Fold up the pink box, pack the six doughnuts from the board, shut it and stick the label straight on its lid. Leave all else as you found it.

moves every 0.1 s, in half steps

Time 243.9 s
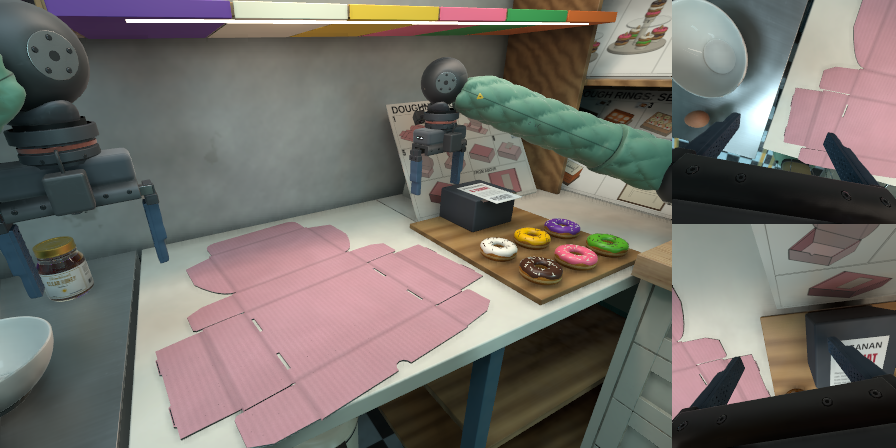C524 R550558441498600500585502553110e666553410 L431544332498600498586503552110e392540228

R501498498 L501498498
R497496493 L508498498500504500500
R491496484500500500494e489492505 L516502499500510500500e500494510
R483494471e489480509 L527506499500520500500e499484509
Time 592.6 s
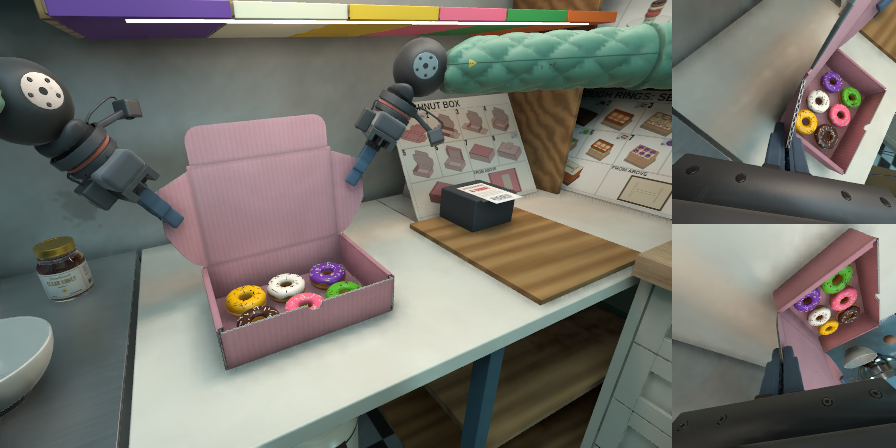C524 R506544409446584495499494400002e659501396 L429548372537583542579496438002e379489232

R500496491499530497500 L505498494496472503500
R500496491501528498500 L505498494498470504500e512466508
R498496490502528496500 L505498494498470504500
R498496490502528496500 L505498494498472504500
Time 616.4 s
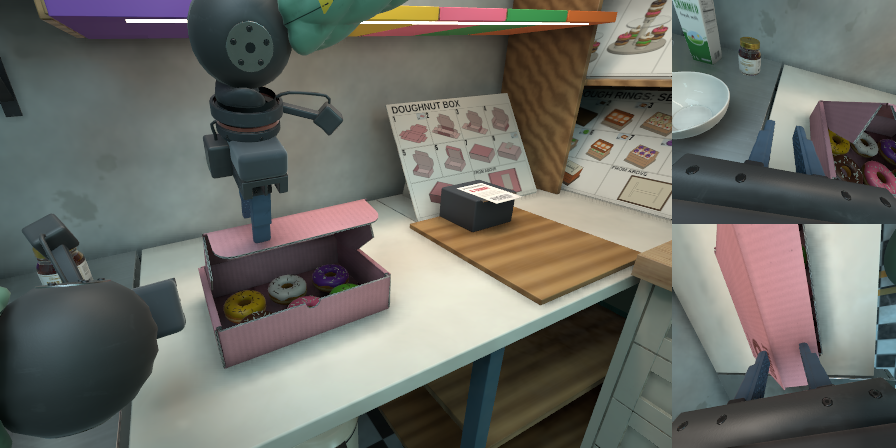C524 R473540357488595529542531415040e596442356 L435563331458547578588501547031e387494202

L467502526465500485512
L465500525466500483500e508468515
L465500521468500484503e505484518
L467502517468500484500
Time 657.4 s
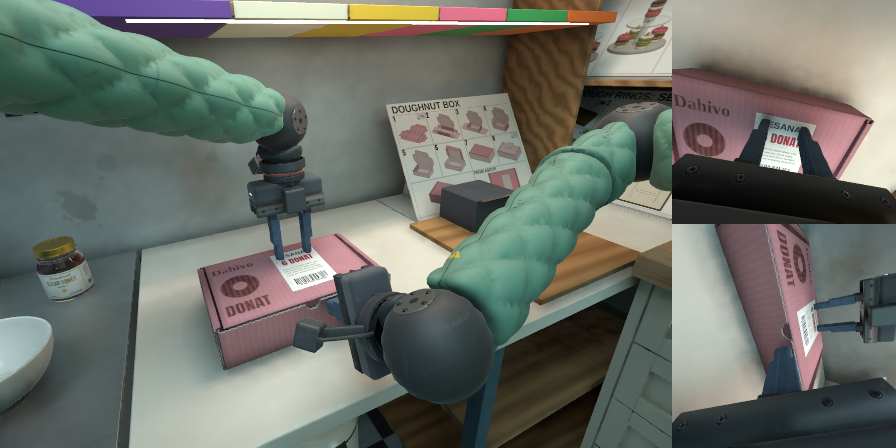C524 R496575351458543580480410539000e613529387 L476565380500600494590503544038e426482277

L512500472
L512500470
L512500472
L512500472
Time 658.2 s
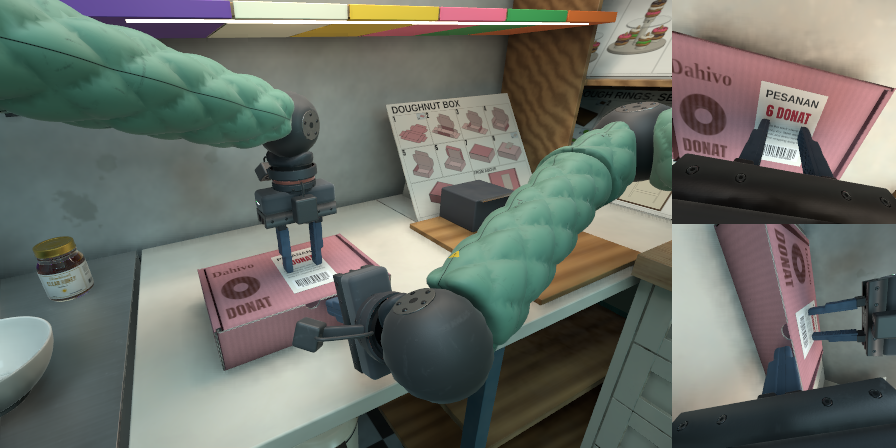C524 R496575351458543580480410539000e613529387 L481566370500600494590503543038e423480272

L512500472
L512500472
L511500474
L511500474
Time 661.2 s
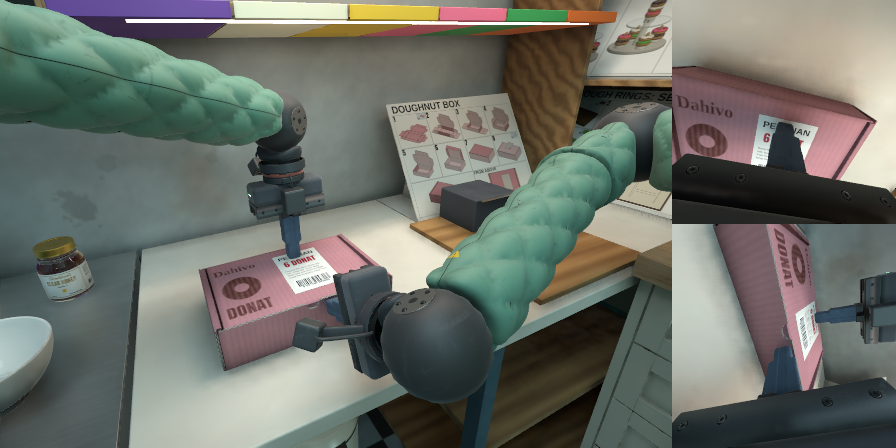C524 R496575351458543580480410539000e613529387 L476565379500600494590502543000e424484276

L503502490
L502500492
L507500486
L511502478
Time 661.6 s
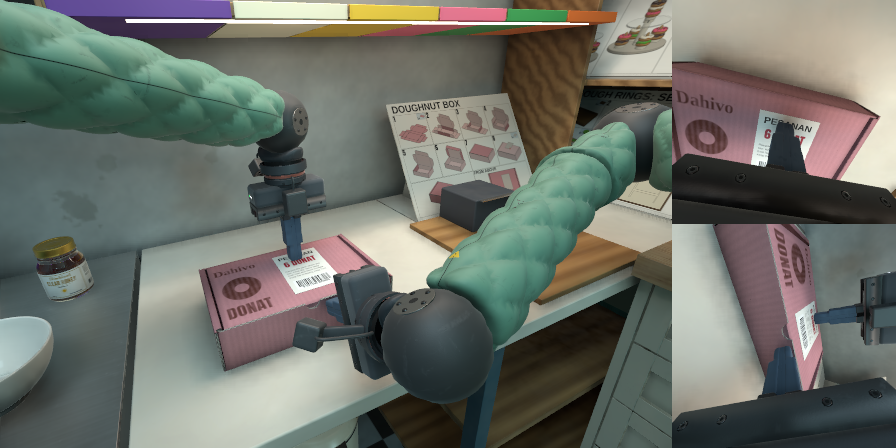C524 R496575351458543580480410539000e613529387 L477565377500600494590502543000e424484275

L512502472
L512500470
L512500472
L511500474
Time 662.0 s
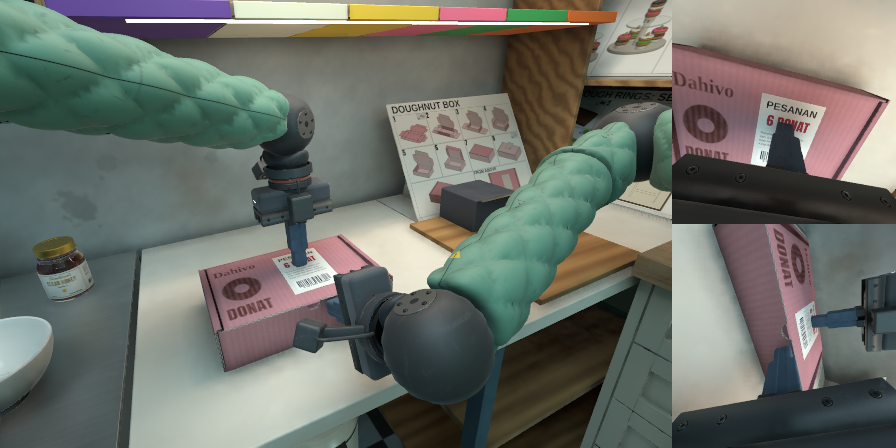C524 R496575350458543580480410539000e613529387 L480566372500600494590502543000e422483273

L512500472
L512500470
L513500473
L513500473
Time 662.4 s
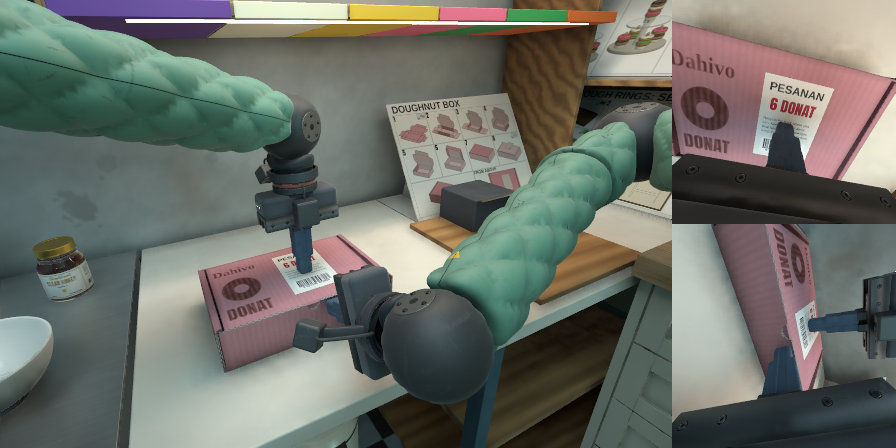C524 R496575350458543580480410539000e613529387 L482566367500600494590502543000e420482271

L513500473
L511500474
L511500474
L511500474
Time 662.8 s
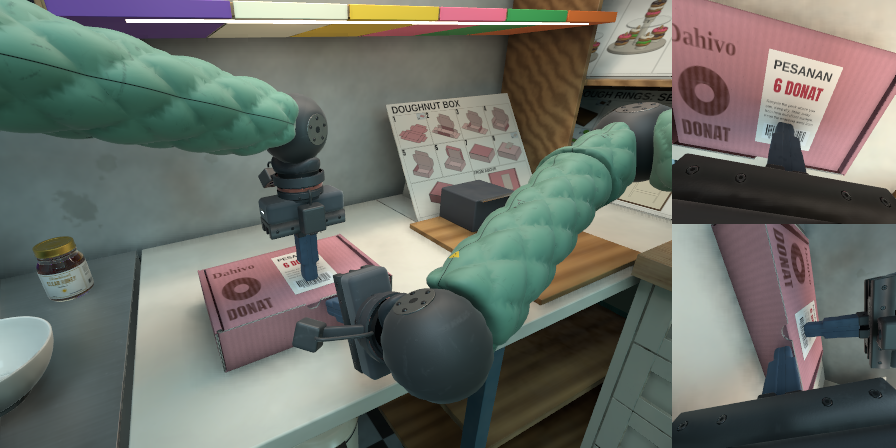C524 R496575351458543580480410539000e613529387 L484566362500600494590502543000e419482269

L512500475
L511500479
L509500482
L504500487
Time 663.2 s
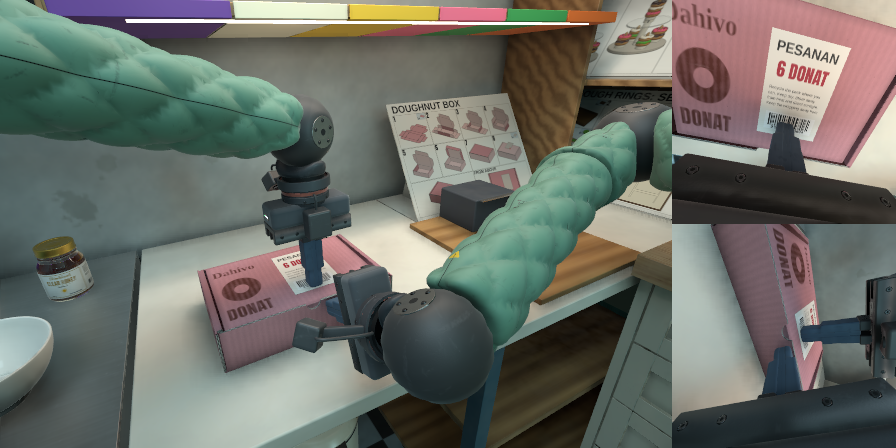C524 R496575350458543580480410539000e613529387 L486566358500600494590502543000e418481267

L503500490
hold
L502500496
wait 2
R511494487498500499506 L501490498500500500514
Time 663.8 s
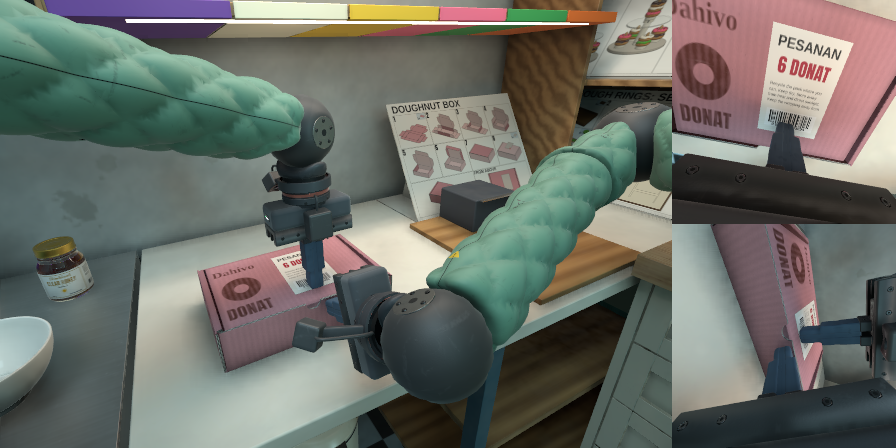C524 R496575351458543580480410539000e613529387 L486566358500600494590502543000e417481267

R524486478495500497517 L501476498500500500520
R537468478489500495500 L501458498
R546452485487500494526 L502448496500500500533e504486500
R549444495486500493500 L494446495
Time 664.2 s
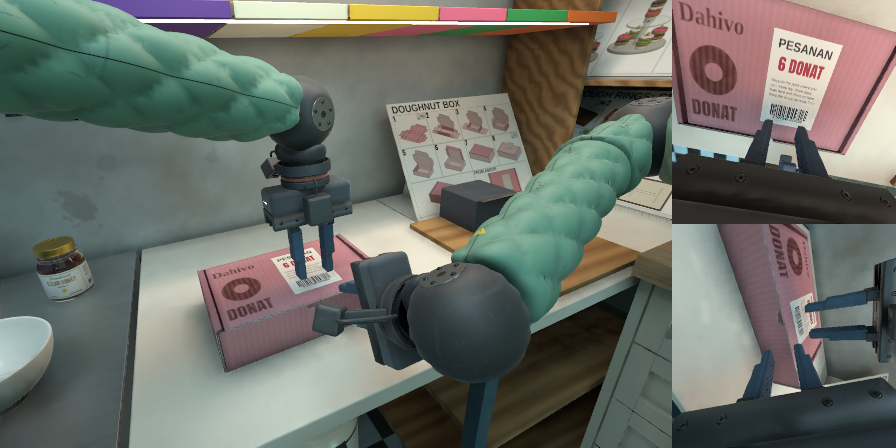C524 R502570348459549577478413543027e619526388 L487561358500600494590502543030e418478265

R551442505484500492518e571462497 L485450495500500500517
R553448515486500493500 L472458493498500499500
R556454521489500495518 L463458488498500499518
R560460528492500494500 L460460487498500499500e487496480
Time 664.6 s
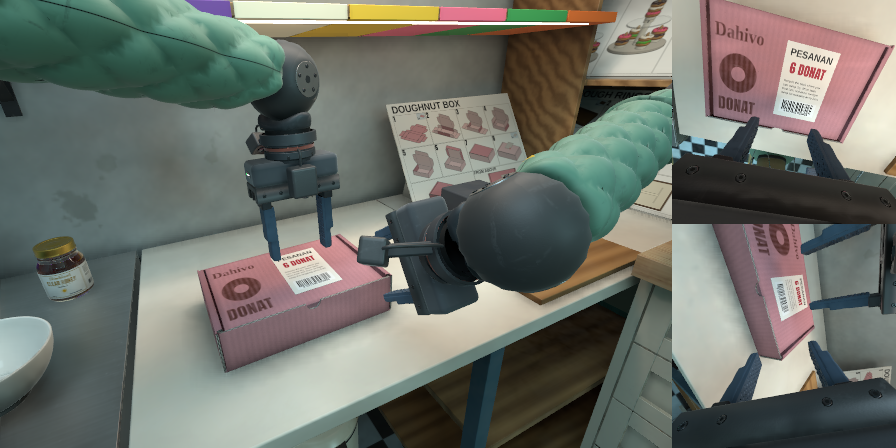C524 R515558350462559571473419553070e636519386 L482550356501600493590503543072e416475261

R560462528492500494518 L461464485498500499517
R558464527493500496500 L463464484
R556464526493500496514 L463462484498500499514
R553468524493500496500e579486476 L464464487
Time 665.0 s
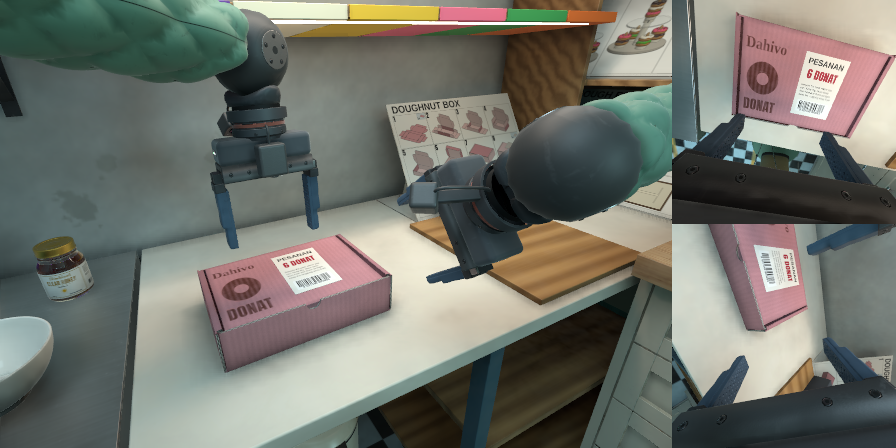C524 R527551357464564568470423557102e655516383 L474543354501600492590502543103e412473254

R547470521493502496508 L469468491498500499507
R539476517495500497500 L475474492
R526482511496500498500 L484482492
R513488504 L490490493
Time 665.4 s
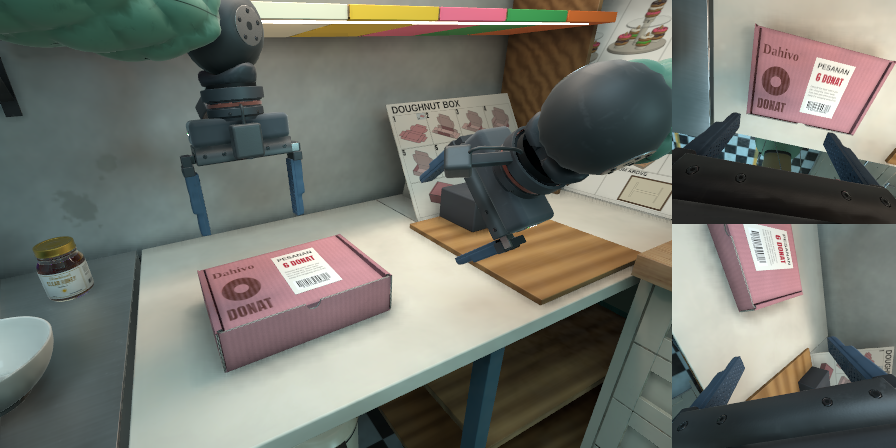C524 R535546361465568565469426560110e668513378 L468538353502600491590502543110e411472251

L496496496
R499498497
hold
hold
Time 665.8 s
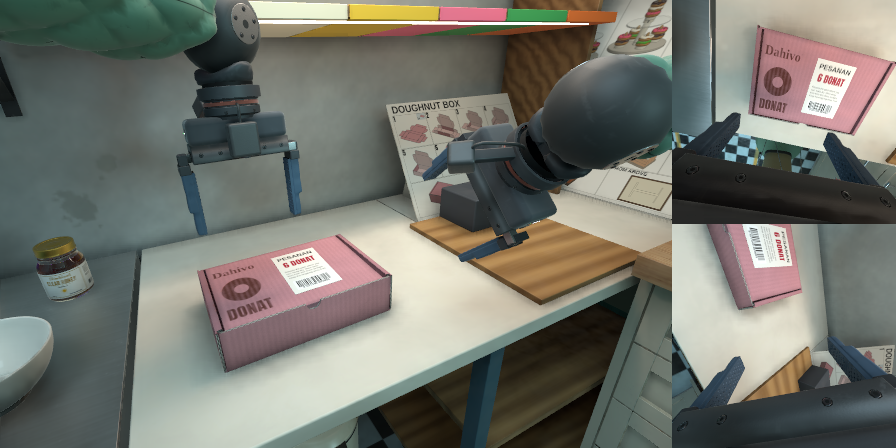C524 R536545361465568565469427561110e668513378 L468538353502600491590502543110e411472250

hold
hold
hold
hold
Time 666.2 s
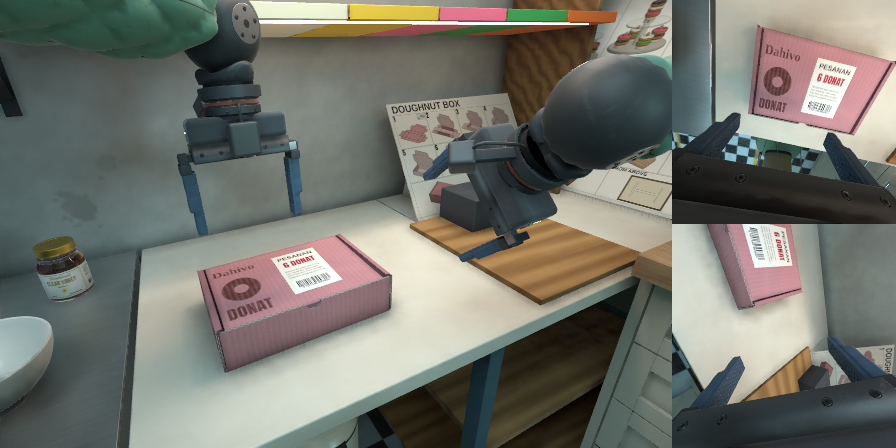C524 R536545361465568565469427561110e668513378 L468537352502600491590503543110e411472250

hold
hold
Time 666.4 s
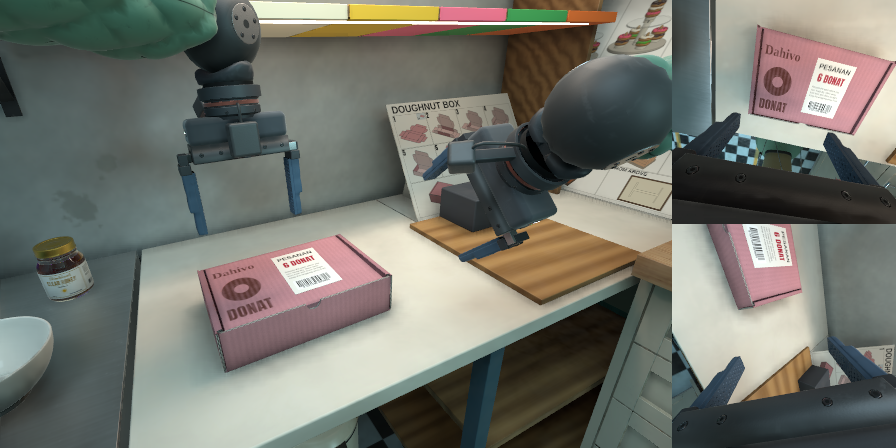C524 R536545361465568565469427561110e668513378 L468538352502600491590503543110e411472250

hold
hold
hold
hold
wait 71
done
